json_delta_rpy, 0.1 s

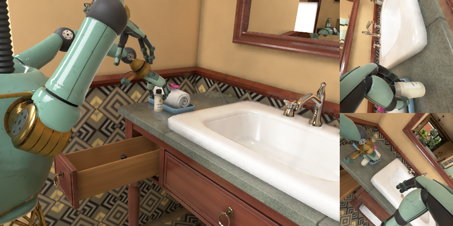R 378 25 457, 0 0 -100, 100 0 0, 81, tips 13 -10 103, 18 89 104, 3 90 105. L 597 210 278, 36 36 -86, -70 71 0, 27, tips 13 -19 105, 18 -59 106, 3 -57 106. Camera -52 -711 607, 57 75 -33, 80 -59 5

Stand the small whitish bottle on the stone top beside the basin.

{"left": {"position": {"x": -0.6, "y": -0.7, "z": -5.1}, "grip": 0.14}}
